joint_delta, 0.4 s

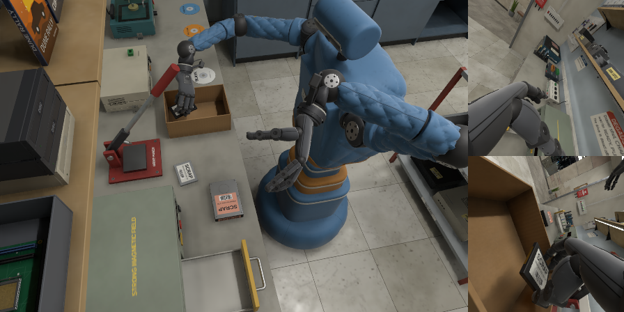R joints 88 38 -76 80 110 -54 -82, 645 -126 101, 50 19 -85, -24 97 7, 58, tips 16 8 123, 27 88 125, 6 75 124, -15 76 121. L joints 18 132 27 118 -97 84 -2, 474 429 479, 95 5 -30, 17 -91 38, 96, tips 17 13 122, 29 -106 124, 6 -107 125, -18 -107 121. Torso joints 297. Camera 609 775 1032, -12 -55 -83, -98 19 1

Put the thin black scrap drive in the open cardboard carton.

R441490504482484532459485t502513500i499488500m500500500r500500500
